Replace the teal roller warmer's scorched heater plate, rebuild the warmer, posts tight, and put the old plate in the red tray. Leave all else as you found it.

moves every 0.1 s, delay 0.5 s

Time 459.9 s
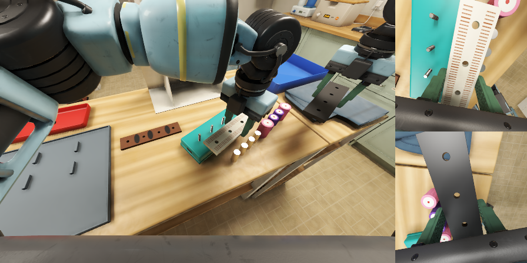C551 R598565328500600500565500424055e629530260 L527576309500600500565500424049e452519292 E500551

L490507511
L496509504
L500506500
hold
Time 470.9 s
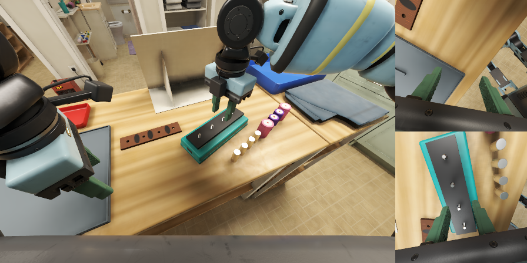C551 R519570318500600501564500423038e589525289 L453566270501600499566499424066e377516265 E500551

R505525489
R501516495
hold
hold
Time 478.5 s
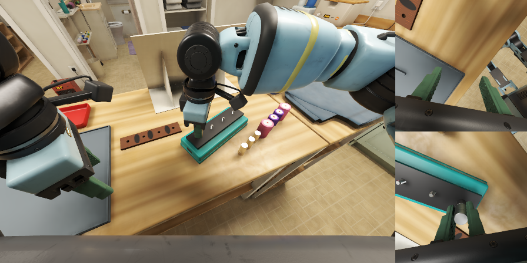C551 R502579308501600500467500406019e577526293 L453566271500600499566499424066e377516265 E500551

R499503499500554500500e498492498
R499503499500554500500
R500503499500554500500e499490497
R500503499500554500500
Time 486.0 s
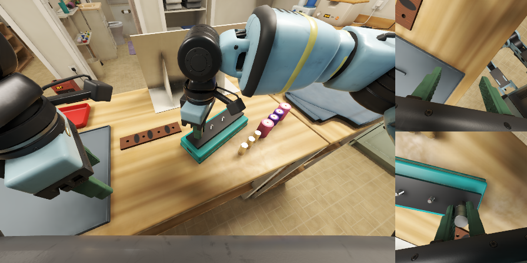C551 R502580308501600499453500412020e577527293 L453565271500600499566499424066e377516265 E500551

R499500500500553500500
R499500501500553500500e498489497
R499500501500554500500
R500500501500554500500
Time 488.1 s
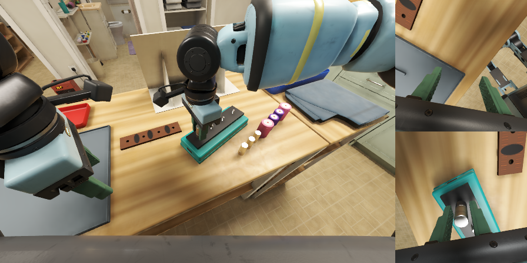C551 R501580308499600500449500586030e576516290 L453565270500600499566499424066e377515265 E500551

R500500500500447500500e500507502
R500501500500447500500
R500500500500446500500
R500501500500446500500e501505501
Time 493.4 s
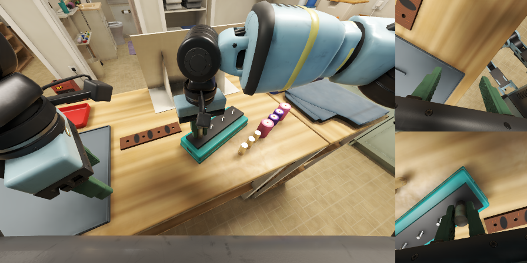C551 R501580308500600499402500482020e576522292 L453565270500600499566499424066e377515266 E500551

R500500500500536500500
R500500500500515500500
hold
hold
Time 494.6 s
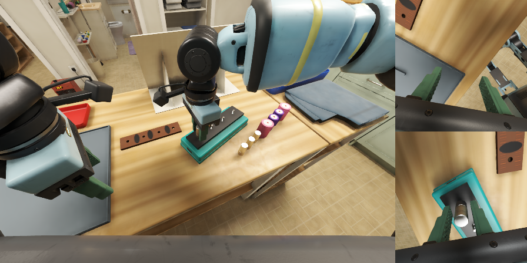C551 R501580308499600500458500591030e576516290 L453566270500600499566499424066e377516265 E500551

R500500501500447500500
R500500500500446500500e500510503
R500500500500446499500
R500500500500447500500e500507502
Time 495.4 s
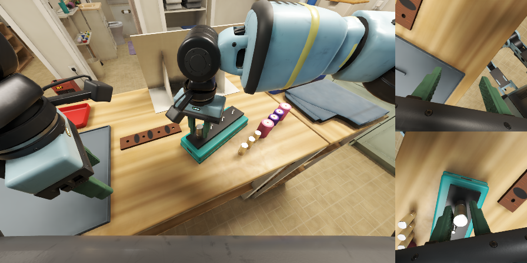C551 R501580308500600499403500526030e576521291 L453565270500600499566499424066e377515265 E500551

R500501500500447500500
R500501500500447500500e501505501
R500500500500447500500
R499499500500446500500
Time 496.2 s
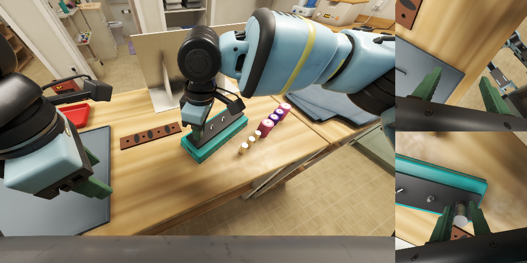C551 R502581308501600500475500403030e577528293 L453565270500600499566499424066e377515265 E500551

R500500500500446500500
R501500500500447500500
R500501499500447500500e499506501
R500500500500447500500
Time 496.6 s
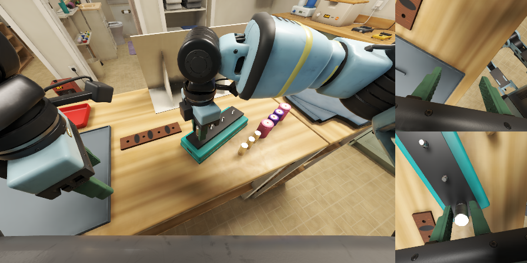C551 R502581309500600500551500414030e577531294 L453566270500600499566499424066e377516265 E500551

R500500500500446500500
R500500500500446500500e501502500
R500500500500448500500
R500500500500465500500
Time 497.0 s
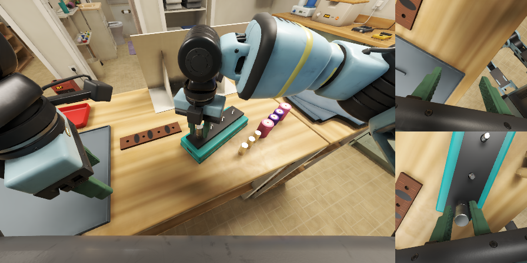C551 R502580309500600500599500486030e577533294 L453565270500600499566499424066e377515265 E500551

R500501500500485500500
hold
R500500500500500500484
hold
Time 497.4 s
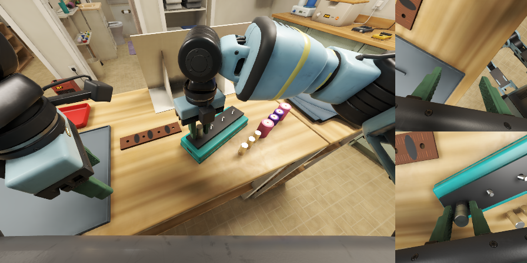C551 R501580309500600500580500561030e577535294 L453566270500600499566499424066e377515265 E500551

hold
hold
R500500500500502500500
R500500500500518500491
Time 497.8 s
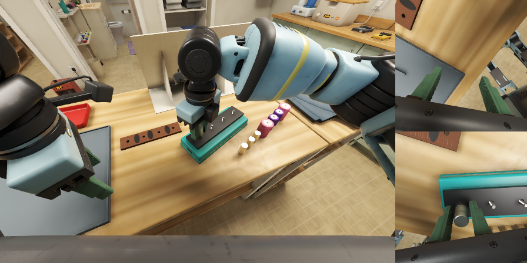C551 R501581309500600500564500577028e577536294 L453566270500600499566499424066e377516266 E500551

R500500499500539500500e503495499
R500500499500550500500
R500500499500553500500
R499500499500554500500
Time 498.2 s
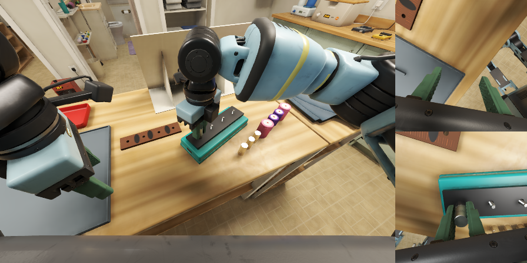C551 R501581309500600500564500577019e576536294 L453566270500600499566499424066e377516265 E500551

R499500499500554500500e501493499
R499500499500553500500
R499500499500553500500
R499500499500553500500e500495500
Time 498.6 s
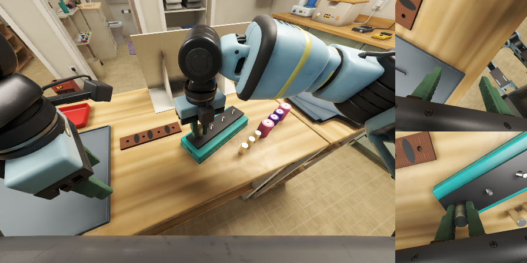C551 R501580309500600500598500520019e577534294 L453565270500600499566499424066e377515265 E500551

R499500499500553500500
R499500499500554500500e499493499
R499500499500554500500
R499500499500553500500e498493499
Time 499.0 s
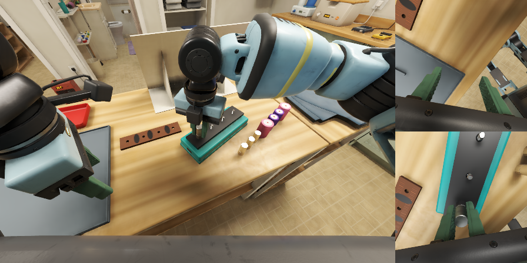C551 R502580309500600500588500453019e577532294 L453565270500600499566499424066e377515265 E500551

R499500500500553500500
R499499500500554500500e499490498
R499499500500554500500
R499499500500553500500
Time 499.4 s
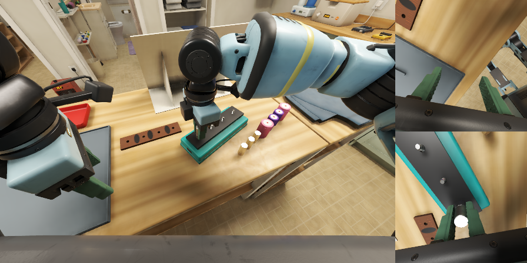C551 R502581309501600500519500402019e577530293 L453566271500600499566499424066e377516266 E500551

R499499500500553500500 L500500500
R499499500500554500500e498490498
R499499500500554500500
R499499500500554500500
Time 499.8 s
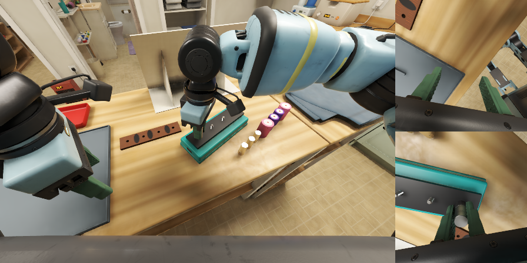C551 R502580308500600500443500418019e577526293 L453565270500600499566499424066e377515265 E500551

R500499500500555500500e497491498
R500499499500555499500
R500499499500555499500e498489497
R500499500500555500500
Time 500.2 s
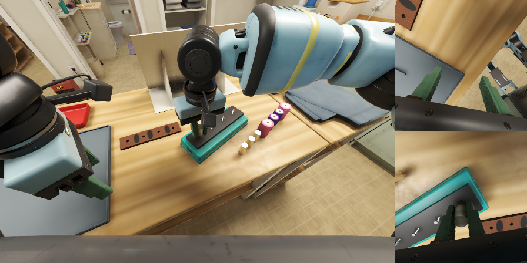C551 R501580308500600499404500472019e577524292 L453565270500600499566499424066e377515265 E500551

R501499501500553499500e497489497
R501499501500537500500
R501499500500516500500
hold
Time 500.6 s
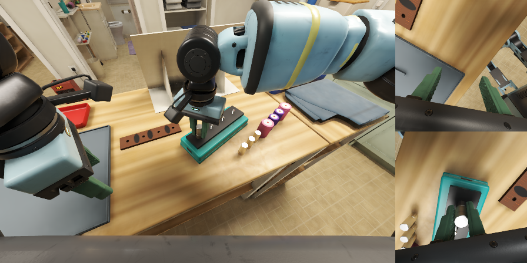C551 R501580308499600499412500548020e576520291 L453565270500600499566499424066e377515266 E500551

hold
R501499500500502499514
hold
hold
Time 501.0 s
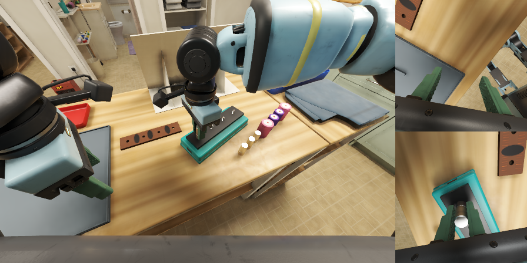C551 R501580308499600500456500590019e576517290 L453565270500600499566499424066e377515265 E500551

R500500500499500500500
hold
R500494500
R501485500500499500500
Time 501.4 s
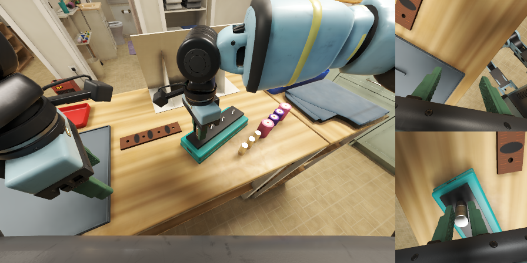C551 R501580308500600500458500591032e576517290 L453565270500600499566499424066e377515265 E500551

R503478499500494500500
R506476499500487500504e506490495
R511484499500476500500e511495496
R515493498500465500500e515503498
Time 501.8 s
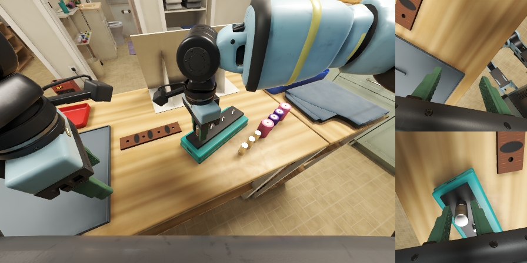C551 R501579308500600499458501591033e576516290 L453565270500600499566499424066e377515265 E500551

R518499497500460500500e518508499
R518501496500459500500e519508498
R518500496500459500500
R518499497500459500503
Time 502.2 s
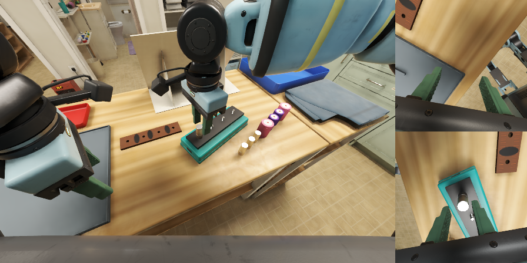C551 R503571308500600499446500584037e577513289 L453565270500600499566499424066e377515265 E500551

R518499498500459500500
R518500497500459499496e517506496
R518500497500459499500
R518499497500459500500
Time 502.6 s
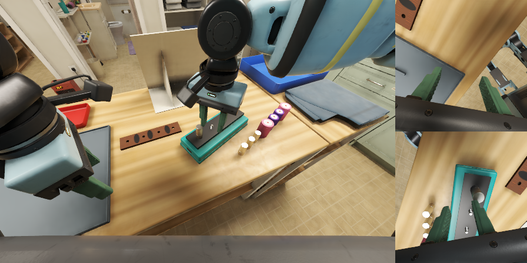C551 R510570306500600499408500540037e584515288 L453565270500600499566499424066e377515265 E500551

R518499498499459500500
R518499498500459500500e514507495
R516501497500459500500e515506494
R516502497500459500505e515507494
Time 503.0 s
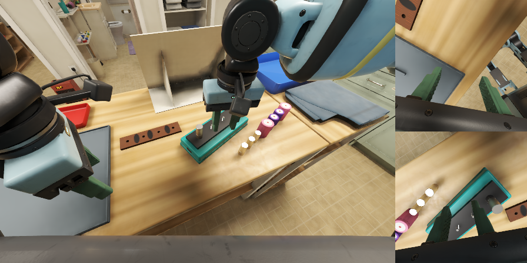C551 R518570305500600500402500480036e592519286 L453565270501600499566499424066e377515265 E500551

R515504497500459499500
R513505498500459499497
R510509499500459500500
R509512499500459500500e509512497
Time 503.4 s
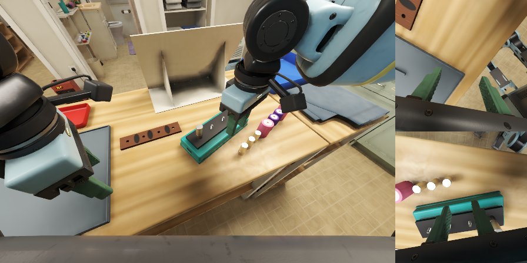C551 R526570304500600500431500428036e599523284 L453565270500600499566499424066e377515265 E500551

R507515499500459500500e507512498
R505516498500459500500e506512499
R504516499500462500500e506511498
R503515499500467500500
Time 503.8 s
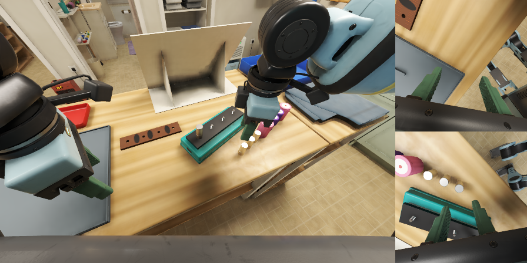C551 R533572303501600500492500400038e606529282 L453565270501600499566499424066e377515265 E500551

R502509499500479500500
hold
hold
R500509500500500500495
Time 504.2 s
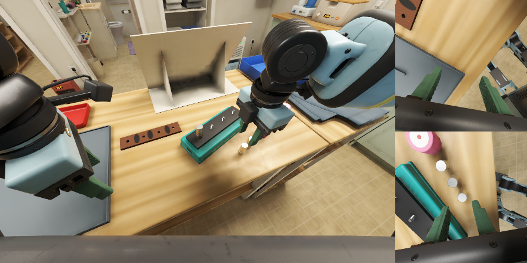C551 R535578303500600500544500410038e608533281 L453565270500600499566499424066e377515265 E500551

R500519501
R501524501
R501523500
R500520500
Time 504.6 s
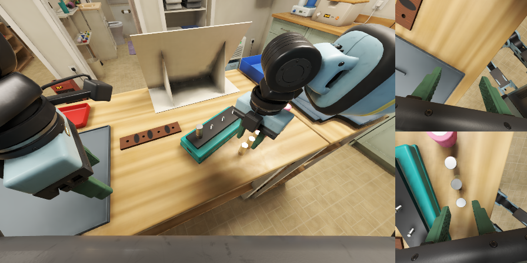C551 R536581302500600500565500424038e609535281 L453565270500600499566499424066e377515265 E500551

R500516500501500500482
R500509500
R500503500500500500500
hold
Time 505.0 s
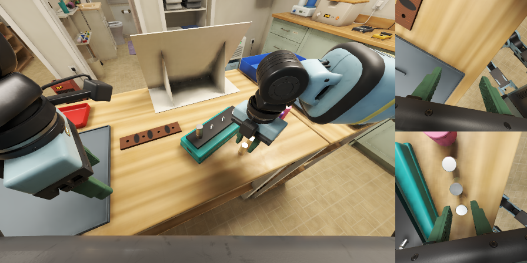C551 R536589303500600500565500424033e610539281 L453565270500600499566499424066e377515265 E500551

R500501500499500500494
R500495500
R500486500500499500500e499489500
R499471500501497500500
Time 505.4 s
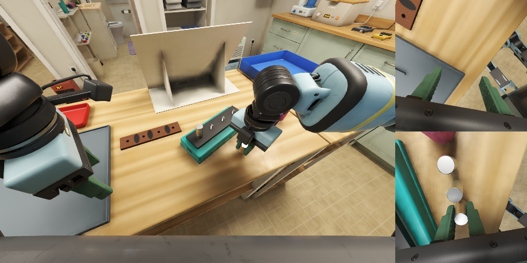C551 R536594303500600501565501424019e610542281 L453565270500600499566499424066e377515266 E500551

R497462500500492500500
R496461501500481500500
R494464503500471500500
R492469505500465500500
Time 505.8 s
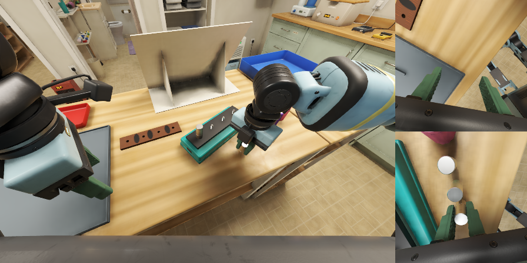C551 R536592303500600500565500424019e610542281 L453565270500600499566499424066e377515265 E500551

R489473506500463500500e487488506
R485481510500462500500e481491509
R481487513500461500500e478495511
R476494516500461500500e474491511
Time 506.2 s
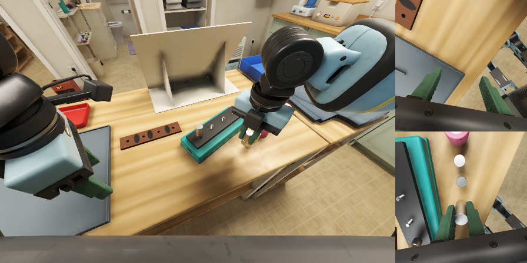C551 R535577303500600501579501439019e609535281 L453565270500600499566499424066e377515265 E500551

R472497518501462500500e472487510
R471500519501462500500e470495511
R473500518500463500500e471503511
R478501514500469500500e476502508
